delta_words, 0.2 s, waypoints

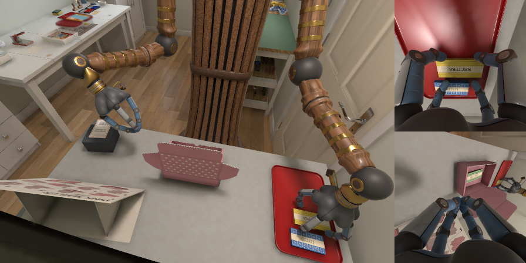R -226 562 507, 58 77 -25, 43 -55 -71, 0, tips 0 -9 180, 8 1 179, -2 9 180, -10 -1 179. L 455 715 218, 0 100 1, 84 0 54, 96, tips 0 58 179, 57 0 179, 0 -58 179, -58 0 179. Base. Camera 751, 3 75 66, 100 -3 0

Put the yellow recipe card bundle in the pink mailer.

R right 0t500533476i457499464m502456464r541501466 L down 14 tipaway 0 open 1t500501500i500500500m500500500r500500500 B500500500
